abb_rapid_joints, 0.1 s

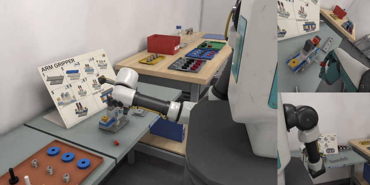R joints 8 11 95 -26 -97 87, 412 -404 93, 10 0 -100, -1 -100 0, 3, tips 18 33 107, 18 58 108, 6 44 70, -10 40 62, -21 40 57. Torso joints 457. Base. Camera 139 462 591, 23 -88 -41, -97 -24 -1
MoveAbsJ [7.9,11.3,95.1,-26.1,-96.7,87.0], vmax, fine, tool0;
g_MoveTo 3.0;
Set_thumb [17.9,33.0,106.6];
Set_index [18.3,58.2,108.1];
Set_middle [6.5,43.8,70.2];
Set_ring [-9.6,40.4,62.3];
Set_little [-21.2,39.7,56.5];
Set_torso [456.5];
Set_base [0.0,0.0,0.0];

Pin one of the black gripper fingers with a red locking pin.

MoveAbsJ [11.3,10.2,90.6,-28.4,-100.2,94.1], vmax, fine, tool0;
g_MoveTo 0.8;
Set_thumb [17.8,34.4,105.7];
Set_index [18.6,55.0,106.5];
Set_middle [6.4,44.0,70.1];
Set_ring [-9.7,40.6,61.9];
Set_little [-20.6,39.8,55.8];
Set_base [0.0,-0.1,0.0];
